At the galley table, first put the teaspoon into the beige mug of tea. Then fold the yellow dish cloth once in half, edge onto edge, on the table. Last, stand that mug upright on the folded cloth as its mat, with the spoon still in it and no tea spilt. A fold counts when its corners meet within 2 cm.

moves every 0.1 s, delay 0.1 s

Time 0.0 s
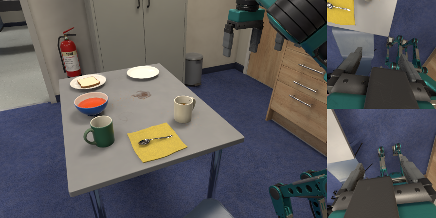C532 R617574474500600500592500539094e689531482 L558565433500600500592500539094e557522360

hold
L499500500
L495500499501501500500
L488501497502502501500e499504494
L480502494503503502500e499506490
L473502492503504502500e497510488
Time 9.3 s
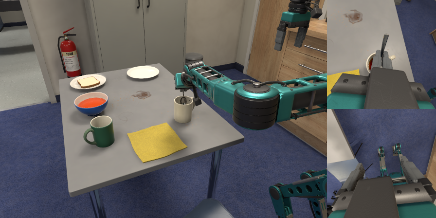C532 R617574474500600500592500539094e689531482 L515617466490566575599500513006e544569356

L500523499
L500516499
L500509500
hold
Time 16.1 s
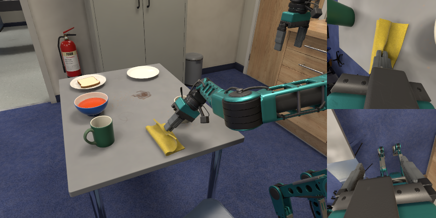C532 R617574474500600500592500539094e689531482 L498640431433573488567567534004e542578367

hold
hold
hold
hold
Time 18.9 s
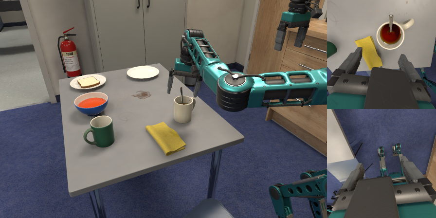C532 R617574474500600500592500539094e689531482 L514612456490600500599510493093e542574390

L505502516500505493500
L502501507500502497500
L500500501500500499500
hold
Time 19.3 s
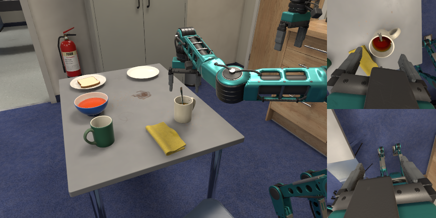C532 R617574474500600500592500539094e689531482 L516612462500600500599500487093e543574395

hold
hold
hold
L499500500
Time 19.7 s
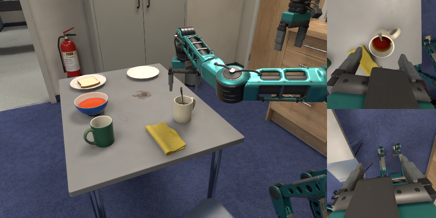C532 R617574474500600500592500539094e689531482 L516612462500600500599500487093e543574395

hold
hold
L500500500
hold
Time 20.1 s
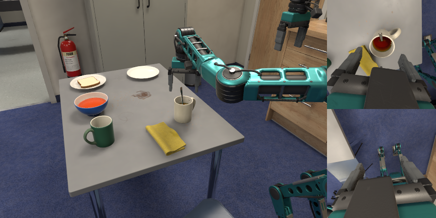C532 R617574474500600500592500539094e689531482 L515613462500600500599500488093e543574395

L500502500
L500509500
L500517500
L499523500e500505496
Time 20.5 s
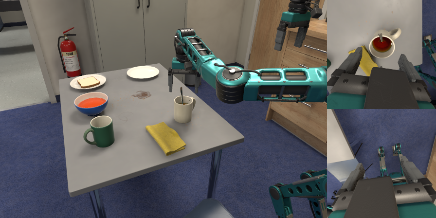C532 R617574474500600500592500539094e689531482 L515614462500600500599500488093e543575395

L499527500e500505496
L499527500
L500525500
L501521501
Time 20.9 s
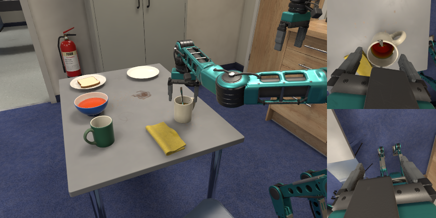C532 R617574474500600500592500539094e689531482 L515627462500600500599500488093e543578394

L500516500
L500509500
hold
L500500500
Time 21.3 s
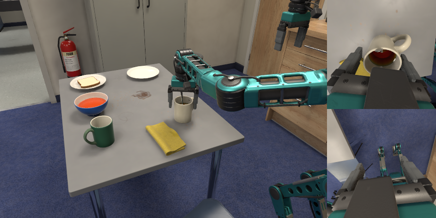C532 R617574474500600500592500539094e689531482 L515633462500600500599500488093e543580394

hold
L500500500500500500460
L500500500500500500460
L500500500500500500460
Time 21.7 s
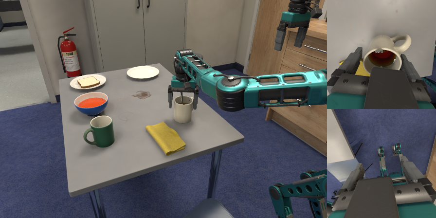C532 R617574474500600500592500539094e689531482 L515633462500600500599500488093e543580394

L500500500500500500460
L499500500500500500460
L500500500500500500490
L500499500500500500490
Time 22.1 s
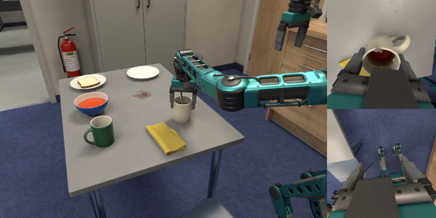C532 R617574474500600500592500539094e689531482 L515633462500600500599500488080e543580394

L499494499500500500490
L498487497
L496480493
L493477488
